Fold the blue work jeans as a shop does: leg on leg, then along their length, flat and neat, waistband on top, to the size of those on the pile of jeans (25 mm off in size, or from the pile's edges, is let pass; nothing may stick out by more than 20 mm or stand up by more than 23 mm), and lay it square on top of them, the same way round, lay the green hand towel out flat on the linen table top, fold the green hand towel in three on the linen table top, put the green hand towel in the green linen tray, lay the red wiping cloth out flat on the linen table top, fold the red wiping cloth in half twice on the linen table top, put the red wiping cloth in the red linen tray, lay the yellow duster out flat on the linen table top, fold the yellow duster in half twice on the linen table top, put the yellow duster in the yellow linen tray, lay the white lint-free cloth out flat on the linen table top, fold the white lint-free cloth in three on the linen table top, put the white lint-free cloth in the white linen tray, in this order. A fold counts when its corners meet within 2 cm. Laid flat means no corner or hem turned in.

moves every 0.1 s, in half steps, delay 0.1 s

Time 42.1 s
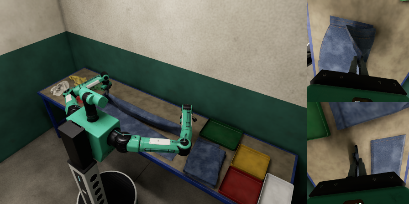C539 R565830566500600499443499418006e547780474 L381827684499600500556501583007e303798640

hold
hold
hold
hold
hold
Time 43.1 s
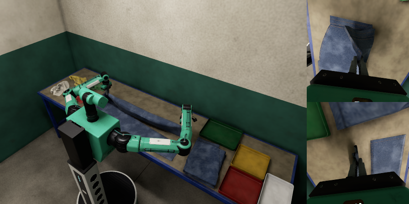C539 R565830566500600499443499418006e547780474 L381827684499600500556501583007e303798640

hold
hold
hold
hold
hold
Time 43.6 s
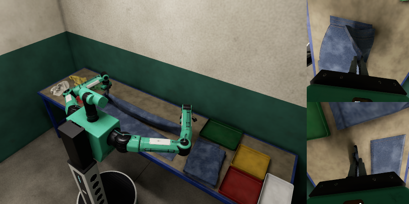C539 R565830566500600499443499418006e547780474 L381827684499600500556501583007e303798640

hold
hold
hold
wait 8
R491498487502500499500 L493498490502500499500
R482496474505500497500 L487496482505500497500
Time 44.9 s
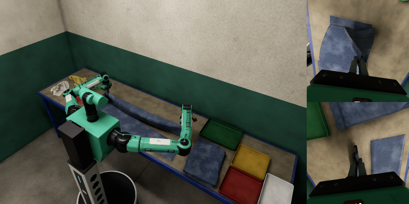C539 R565830566500600499443499418006e547780474 L381827684499600500556501583007e303798640

R475492461507500495500 L480494475507500495500
R471492454508500494500 L478494472508500494500
R468494454508500494500 L478496472508500494500
R468494454507500495500 L479498470508500494500
R468498454508500494500 L477500470508500494500
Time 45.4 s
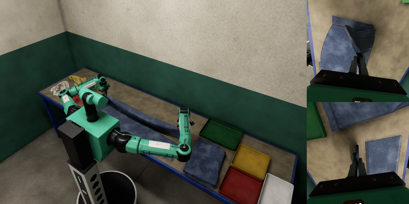C539 R558830556504600505444507418006e546780461 L377827677503600506556493582007e294797635

R470504453508500494500 L477504470508500494500
R471510452511500495500 L477510470510500493500
R473514453513500494500 L476516468512500492500
R472520456512500492500 L474524467512500492500
R472524459512500492500 L476530468513500491500
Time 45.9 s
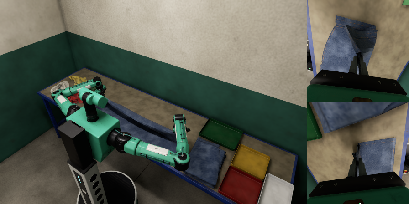C539 R551832545510598514444518419006e541779443 L371830670510598515556482581007e281792627

R473530461512500492500 L477532470513500491500
R475530461512500492500 L478532472512500492500
R475532461513500491500 L479534470512500492500
R477534463513500491500 L479534470513500491500
R478536464513500491500 L478536472513500491500
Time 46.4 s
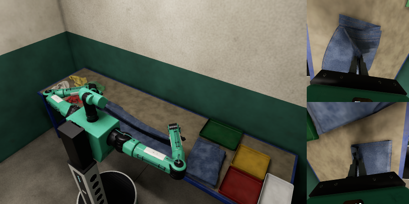C539 R544840535517595525446531421006e533777428 L366838662517595526554469579007e269783617

R479538466513500491500 L480538475513500491500
R481540469513500491500 L482544478513500491500
R481542472513500491500 L484548480513500491500
R482542474513500491500 L485550481513500491500
R483542475512500492500 L485548481513502491500
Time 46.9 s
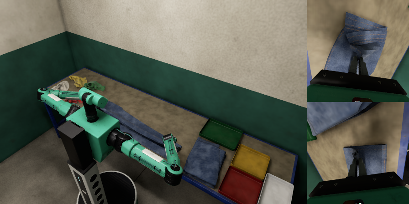C539 R539849528524590535449543426006e526773418 L362849656524590536551457575007e263773609

R487536477510500493500e487500485 L487540485510500493500
R489526484507500495500 L489526488507500495500
R493512490503500498500 L494514492
R497502495502500499500 L498504497502500499500
L499500498
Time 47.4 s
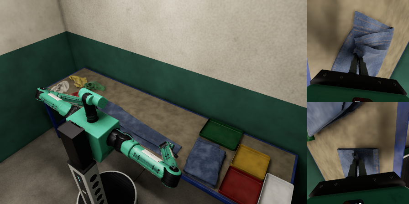C539 R536859523530585543452552430006e523773415 L359859653530585544548447570007e262771608

hold
hold
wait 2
R501500497 L496498498
hold
hold
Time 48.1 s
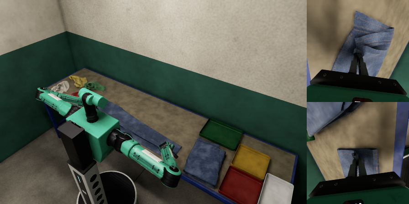C539 R536859522530585543452553430006e523772414 L359859653530585544548447570007e262770607

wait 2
R499500496495500503500 L497500499495500503496
R499502496488500508510 L494504499488500508510
R498506497482500510500 L496506498484500511500
R495508496479500515510 L495506496480500514515
R496508498477500516500 L495504496477500516500
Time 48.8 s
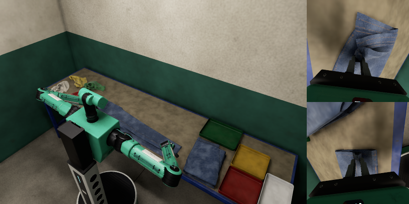C539 R536860522527588539450547427016e525773416 L358860653527588539550453573017e263772609

R496506498479500515509 L495504496477500516508
R497506495479500515500 L495504496479500515500
R497504495477500516508 L495504493479500515508
R497502495477500516500 L495502493479500515500
R495500496479500515507 L494502492478500518507
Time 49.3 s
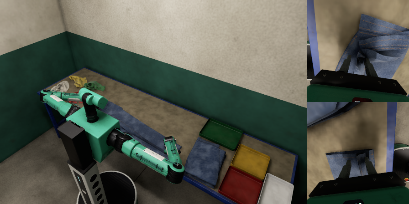C539 R535862521513597519445523420043e530777424 L357861652514597519555476580042e266781613

R494502495479500515500 L494500492480500516500
R494502492482500513500 L493500490482500513500
R490500482487500506500 L487500482488500508500
R483500475 L482500474
R478498469500500500500 L478500469
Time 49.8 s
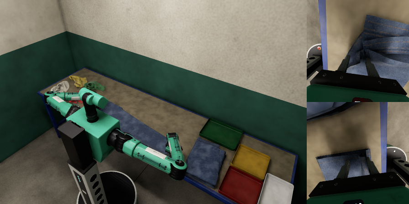C539 R534863519500600500444500417050e534780430 L355862649500600500557499582050e270787617

R479498470 L479500470
R481500472 L481498472
R482498474 L481496472
R483490475 L482488474
R485480479 L484480477
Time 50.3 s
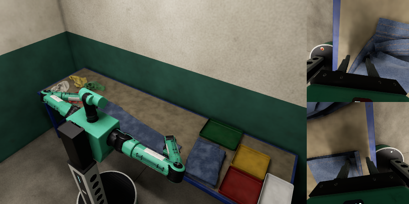C539 R528863512500600500444500417050e530777424 L350862642500600501557500582050e266780613

R488472486 L490474485
R495468493 L494470492
R498468497 L497468495
R498466497 L494466495
R498466497 L495468493
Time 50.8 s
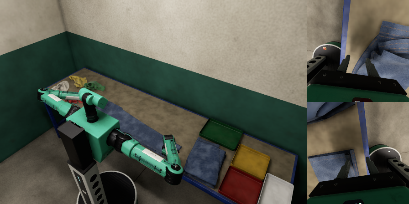C539 R526856509500600500444500417050e527774419 L348855638500600501557499582050e263773609

R497466495 L497468495
R498472497 L497474495
R498480497 L497482495
R499490498 L498490497
hold
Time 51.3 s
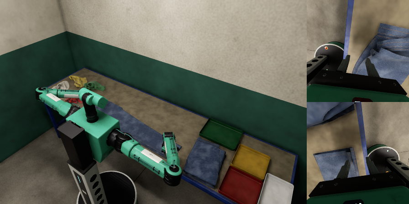C539 R526848508500600500444500417050e525773417 L347848637500600501557500582050e262769607

hold
hold
R501500502500500500492 L498502511500500500492
R506502505500500500479 L498504526500500500479
R510506510 L497506538
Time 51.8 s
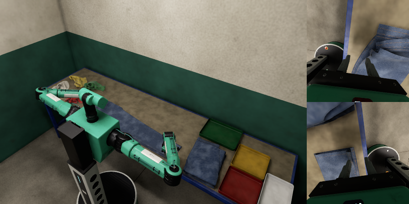C539 R526848508500600500444500417032e525773418 L347848639500600500557500582037e262770607

R511508512500500500487 L496506547500500500487
R510508510 L494506548
R510506510500500500490 L494508548500500500491
R510508510 L494510548
R511512512500500500495 L496512547500500500495
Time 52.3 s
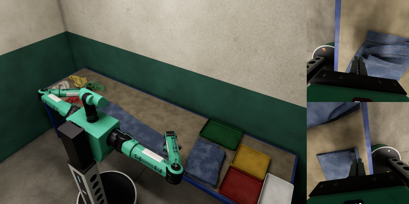C539 R529850512500600499444499417003e528775421 L346850651500600500557500582003e264775611

R510522510 L498520543
R508530509 L503530537
R506536505 L504538527
R505540504 L504542517e512520514
R500536500502500499500 L503536508
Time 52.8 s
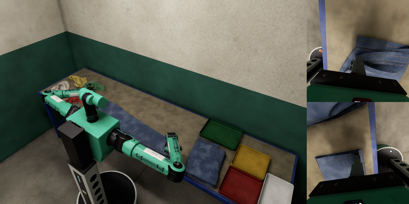C539 R532858515500600499444499417000e531777425 L346858662500600499557501582000e268783615

R499526498 L501524502
R498514497 L498514497
hold
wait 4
R500500500 L500500500
hold
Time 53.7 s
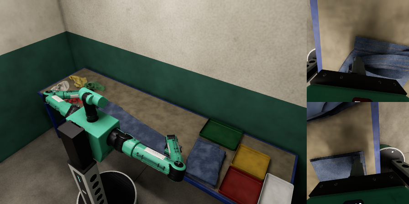C539 R532863515500600500444500417000e532778427 L346863662500600500557500582000e269785616

R499502498 L499502498
hold
L499500498
R499500498 L499500498
R499502498 L499502498
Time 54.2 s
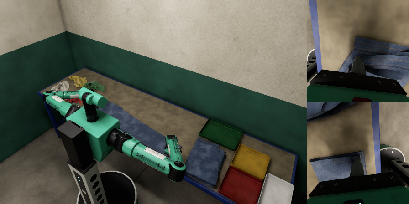C539 R532864515500600500444500417000e532778427 L346864662500600500557500582000e269785616

hold
R499502498
L499500498
L494502502
R498500497 L487502506
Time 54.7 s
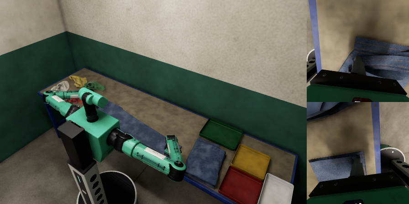C539 R532864515500600500444500417000e532778427 L346865662500600500557500582000e269785616

R497500495 L484500509
R497500495 L481500508
R497500495 L481500508
R497500495 L484502509
R497500495 L484502509
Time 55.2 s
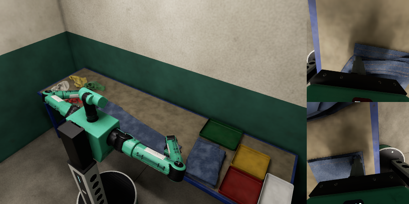C539 R531865514500600500444500417000e532778426 L342865665500600500557500582000e268784615

R497502495 L483500507
R497502495 L483500507
R498500494 L483502507
R498500494 L483502507
R497502495 L483500507
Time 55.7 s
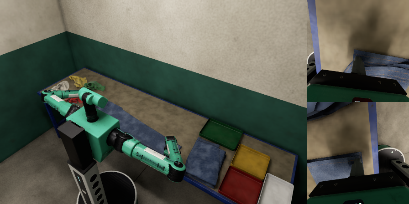C539 R530865513500600500444500417000e532777426 L338866667500600500557500582000e267782614

R497502495 L482500510
R497500495 L482500510
R497500495 L483502507
R497502495 L485502506
L491500504
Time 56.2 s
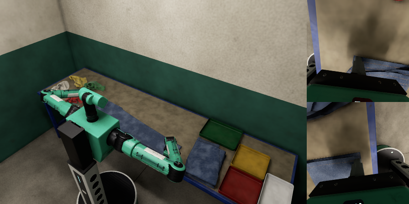C539 R530866512500600500444500417000e531777425 L333867670500600500557500582000e266780613

hold
hold
hold
R499488498 L499488498502500499514
R499476498 L501474497503500501522
R503466501 L507464493501498502500
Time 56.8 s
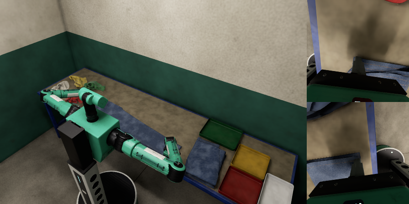C539 R530865512500600500444500417000e531777425 L333866670500600500557500582001e266780613

R507462503500502500514 L515460490500496500509
R517466503500502500513 L525468483500490500500
R526472506500500500523 L533480477500484500509
R532476507 L538490474500482500500
R535476508500500500516 L536494475500482500500
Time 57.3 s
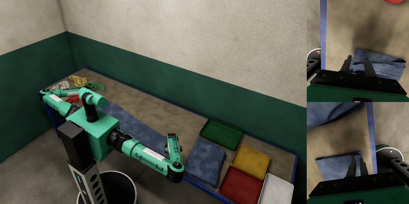C539 R533856513500600500443500418018e530776423 L338858667500600501550500586040e266779613

R533478506 L530510479500486500500
R531478506500500500506 L522526482
R525482505 L512530489
R518486502 L505524494502498499505
R510492500 L501512497
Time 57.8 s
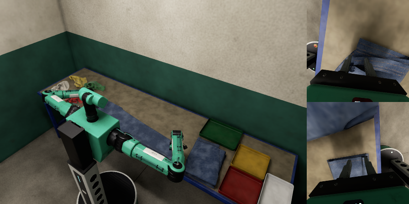C539 R542851515500600499443499418040e531776425 L345862662499600500542500591040e268784615

L499504498500500500500
L499500498500502500497
hold
hold
hold
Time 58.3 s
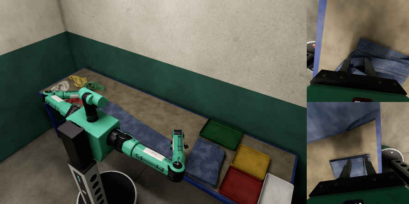C539 R543850515500600499443500418040e531776425 L345864662500600501542499591042e268784615

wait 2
L499500498
hold
L499502498
L499502498
L499502498
L499502498
L499502498
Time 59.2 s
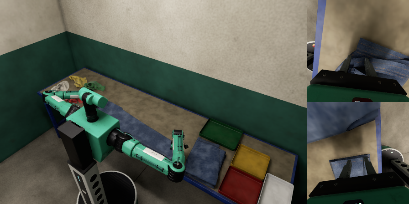C539 R543850515500600499443500418040e531776425 L345865662500600501542499591042e268784616

L500502500
L500502500
hold
L499500498
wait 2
L502502496497498499500
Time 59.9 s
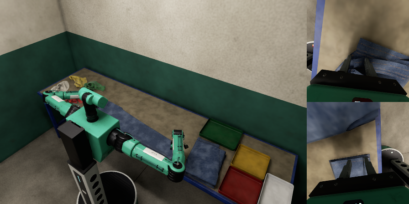C539 R543850515500600499443500418040e531776425 L345865662500600501542499591042e269785616

L504504495
L502506496
L501506497
hold
hold
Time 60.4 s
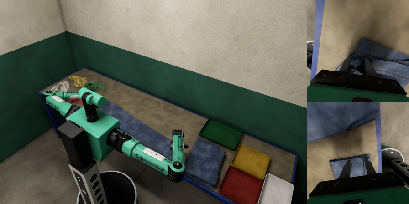C539 R543850515500600500443500418040e531776425 L346866662500600500541500591042e269785616

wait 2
L499502496
hold
L499502498500502500494
L500502500
L501502502497500499495
L502502503
L501502502500500500495
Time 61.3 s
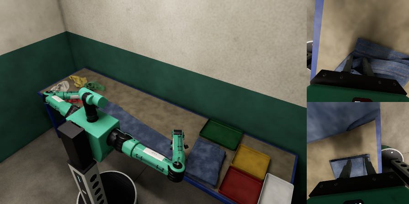C539 R543850515500600499443500418040e531776425 L346866662500600500541500591031e269786616

L499502503
L499502503500500500495
L502502503
L501502502498500501494
L499502503
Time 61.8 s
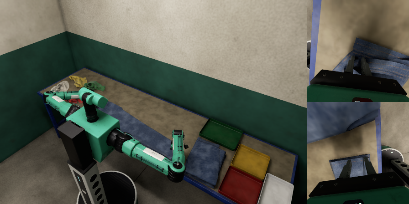C539 R543850515500600500443500418040e531776425 L347866663501600500541500591021e270787617

L499502503500500500495
L501502504
L501502504500500500496
hold
L501502502500500500495
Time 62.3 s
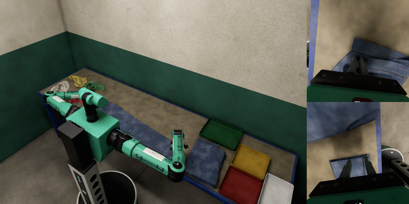C539 R543850515500600500443500418040e531776425 L347866664500600500541500591009e270788617

L502502503500500500495
hold
hold
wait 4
L496494501
L490488500
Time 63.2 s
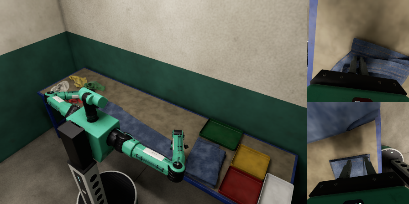C539 R543850515500600499443500418040e531776425 L348866665500600500541500591008e271788618

L487482499
L487480499
L487480499
L487482499501500502500
L492488498
